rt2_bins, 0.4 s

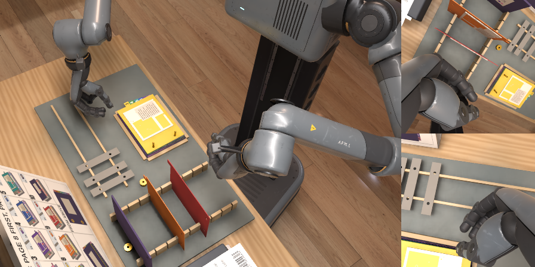R 448 -268 89, -35 64 -69, 66 -35 -66, 14, tips 17 32 124, 25 63 124, 6 62 124, -13 40 66. L 432 85 257, -50 -79 -36, -34 -20 92, 5, tips 17 -36 124, 24 -58 124, 6 -58 124, -14 -58 121. Camera 903 357 1091, -47 -31 -83, -63 77 6

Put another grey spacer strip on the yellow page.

0 141 136 132 119 103 176 218 128 128 128 128 128 128 128 128 128 128 128 128 128 128 128 128 128 128 241 128 128 128 128 128 128 128 128 128 128 128 128
